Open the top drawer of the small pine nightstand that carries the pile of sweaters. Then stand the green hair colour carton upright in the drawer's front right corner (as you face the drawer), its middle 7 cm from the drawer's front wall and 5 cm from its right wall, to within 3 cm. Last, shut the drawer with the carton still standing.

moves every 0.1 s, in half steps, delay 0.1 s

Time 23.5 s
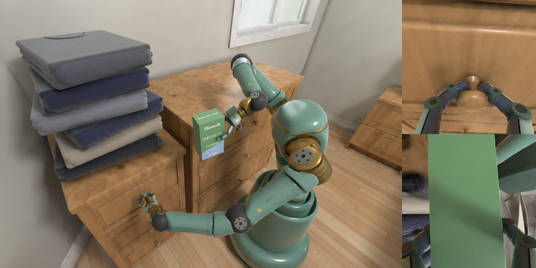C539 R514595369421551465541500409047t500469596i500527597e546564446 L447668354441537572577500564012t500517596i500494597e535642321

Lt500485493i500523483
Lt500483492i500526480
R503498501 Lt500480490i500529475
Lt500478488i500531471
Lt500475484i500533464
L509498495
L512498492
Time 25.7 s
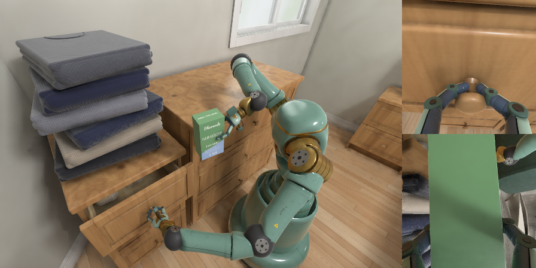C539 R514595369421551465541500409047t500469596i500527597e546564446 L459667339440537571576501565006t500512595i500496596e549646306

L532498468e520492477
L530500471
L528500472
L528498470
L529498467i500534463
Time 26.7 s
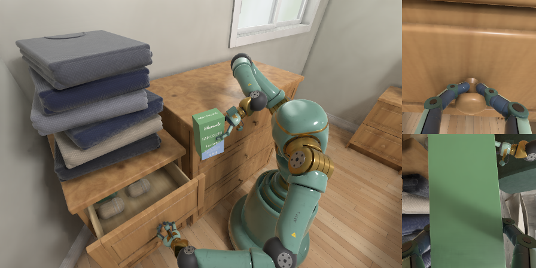C539 R514595369421551465541500409047t500469596i500527597e546564446 L471667325440537571576501565005t500512595i500496596e560644296

L528500470
L527500472
L523500475
L522500478
L519500481
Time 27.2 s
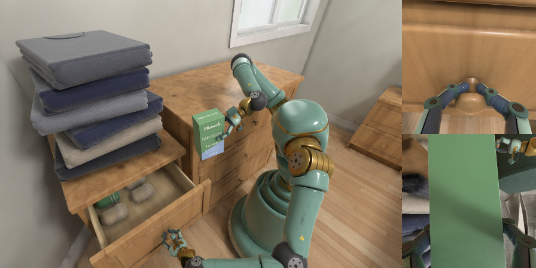C539 R514595369421551465541500409047t500469596i500527597e546564446 L476667319440537571576501565005t500512595i500496596e565643293

L516500484
L515502489
L513502489
L512502492
hold
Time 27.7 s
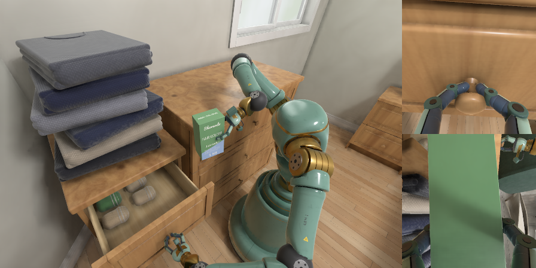C539 R514595369421551465541500409047t500469596i500527597e546564446 L478667316440537571576501565005t500512595i500496596e567642291

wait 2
Lt500487494i500522485
Lt500499500i500501500
Lt500502500i500498500
Lt500504500i500496500
Lt500510500i500486499
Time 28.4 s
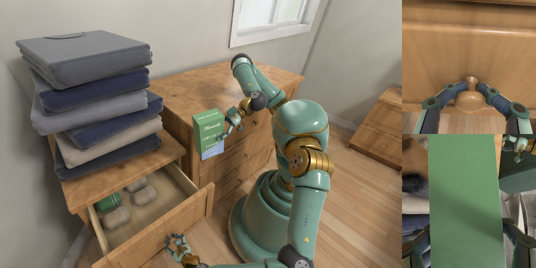C539 R514595369421551465541500409047t500469596i500527597e546564446 L479668315440537571577501564012t500515595i500492597e567642291

Lt500521500i500475498
Lt500520500i500474498
Lt500508500i500486499
Lt500497500i500497500
Li500503501
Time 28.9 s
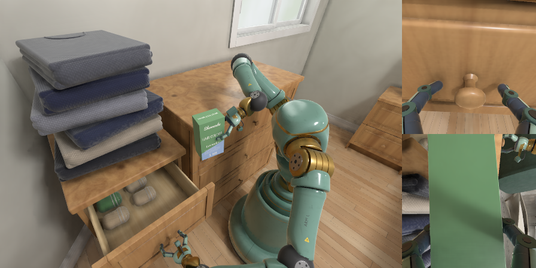C539 R514595369421551465541500409047t500469596i500527597e546564446 L479668315441537572577500564056t500535596i500468596e567642291

hold
hold
hold
L505498496t500513500i500487500
L508496493t500519500i500480500
L513494487t500516500
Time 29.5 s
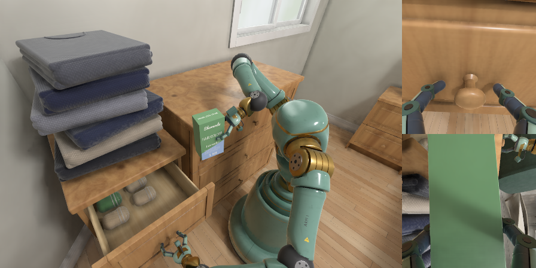C539 R514595369421551465541500409047t500469596i500527597e546564446 L480668315441537572577500564054t500533596i500468597e567642291

L518492484
L522488478498502501500t500503500
L524480477496506499500t500501500
L524470477490512501500
L525462479486520503500
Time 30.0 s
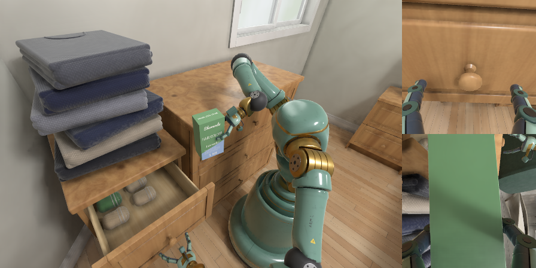C539 R514595369421551465541500409047t500469596i500527597e546564446 L484666310442538572578501562083t500550596i500451597e571639288

L522450482483524506500
L519442487481524506500
L513438496480524504500
L509436503480526504500
L507438508482526504500
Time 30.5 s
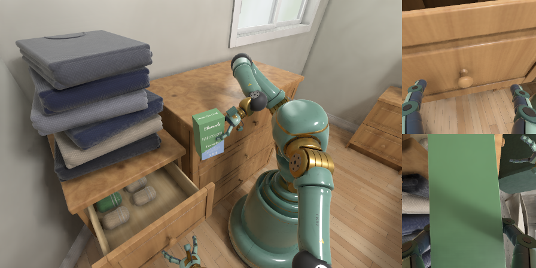C539 R514595369421551465541500409047t500469596i500527597e546564446 L489653305456548576589513544083t500550596i500451597e570630284

L508438510482526504500
L506440513480526504500
L506440517480524504500
L503442522482524504500
L501444527482526504500
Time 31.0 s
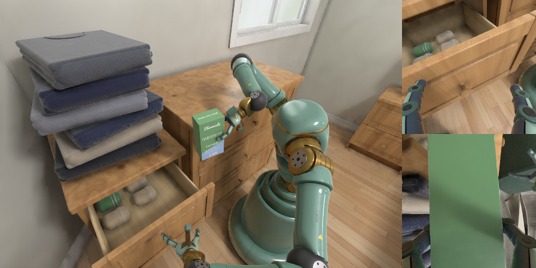C539 R514595369421551465541500409047t500469596i500527597e546564446 L490637308472560575596522519083t500550596i500451597e564624284

L497446530480526504500
L496446531480526504500
L496448531483524506500
L496448533483524506500
L499444534480526504500e453462524
